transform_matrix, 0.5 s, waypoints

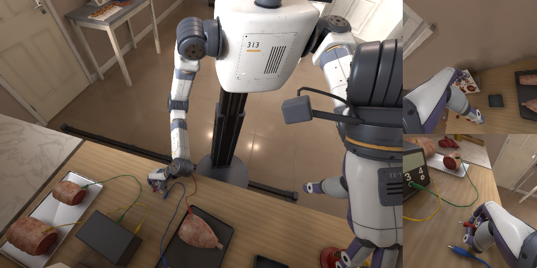R 336 -422 12, 29 -19 -94, -56 -83 0, 0, tips 18 34 106, 19 56 108, 6 44 68, -9 40 61, -20 39 54. L 623 -51 540, 0 0 -100, -100 0 0, 96, tips 15 12 123, 21 -106 124, 4 -106 125, -13 -107 122, -28 -104 102. Base. Camera 669 -250 848, -61 6 -79, 8 100 1
right matrix: 0.777 -0.560 0.287 0.336 -0.526 -0.829 -0.192 -0.422 0.346 -0.001 -0.938 0.012; gripper: 0.000; thumb: 0.018 0.034 0.106; index: 0.019 0.056 0.108; middle: 0.006 0.044 0.068; ring: -0.009 0.040 0.061; little: -0.020 0.039 0.054
left matrix: 0.000 -1.000 0.000 0.623 -1.000 0.000 0.000 -0.051 0.000 0.000 -1.000 0.540; gripper: 0.096; thumb: 0.015 0.012 0.123; index: 0.021 -0.106 0.124; middle: 0.004 -0.106 0.125; ring: -0.013 -0.107 0.122; little: -0.028 -0.104 0.102
base: 0.000 0.000 0.000

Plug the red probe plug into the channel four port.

right matrix: 0.763 -0.554 0.333 0.356 -0.556 -0.825 -0.097 -0.482 0.328 -0.112 -0.938 0.052; thumb: 0.018 0.036 0.106; index: 0.019 0.054 0.106; middle: 0.006 0.045 0.066; ring: -0.010 0.042 0.059; little: -0.021 0.040 0.054
left matrix: -0.001 -1.000 0.000 0.623 -1.000 0.001 0.000 -0.051 0.000 0.000 -1.000 0.540
